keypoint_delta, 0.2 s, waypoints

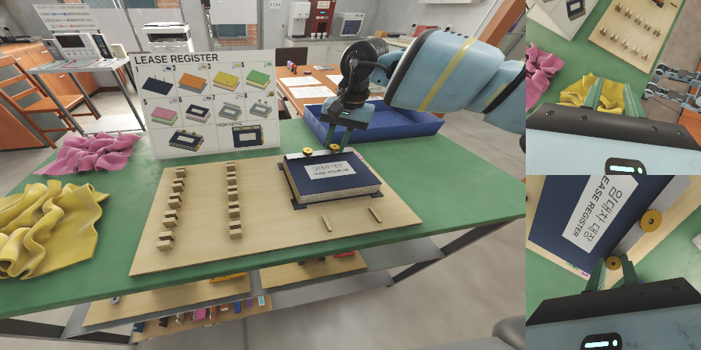R 205 288 416, 0 100 -1, -88 1 48, 27. L -432 142 195, 55 79 28, 46 -1 -89, 36. Base. Head -7 44. Camera 364, 0 70 72, 100 0 0

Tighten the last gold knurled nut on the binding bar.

R501500500468500505529500495 L500500500 B500500500
